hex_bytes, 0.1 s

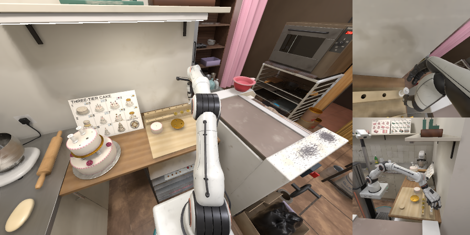R 119 550 907, 0 100 0, 16 0 99, 43, tips 21 34 177, 34 99 177, 9 99 178, -14 57 94, -30 55 85. Base. Camera 1599, 0 66 75, 100 0 0

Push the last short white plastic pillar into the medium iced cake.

7FE80488B800800800ADF800800800800800800800800800800800800800800800800800800
